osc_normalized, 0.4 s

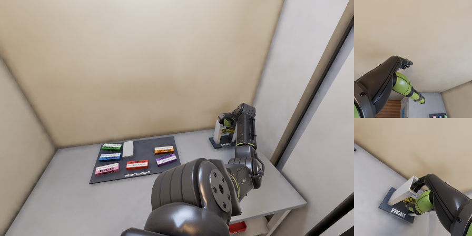R -93 -826 912, 3 -9 -100, 38 -92 9, 34, tips 16 21 124, 23 70 125, 6 70 125, -10 43 55, -22 42 51. L 432 44 1546, 43 -68 -59, -80 -59 10, 96, tips 15 12 123, 21 -106 124, 4 -106 125, -13 -107 122, -28 -104 102. Base. Head -79 33. Camera 36 -91 1448, 16 -82 -55, -98 -19 0

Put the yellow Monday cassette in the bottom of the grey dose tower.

[-0.005, -0.003, -0.345, 0.000, 0.000, 0.000, 0.61, 0.000, 0.000, 0.000, 0.000, 0.000, 0.000, 0.000, 0.000, 0.000, 0.000, 0.000, 0.000, 0.000, 0.000, 0.000, 0.000, 0.000, 0.000, 0.000, 0.000, 0.000, -1.00, 0.000, 0.000, 0.000, 0.000, 0.000, 0.000, 0.000, 0.000, 0.000, 0.000, 0.000, 0.000, 0.000, 0.000, 0.000, 0.000, 0.000, 0.000, 0.000, 0.000]
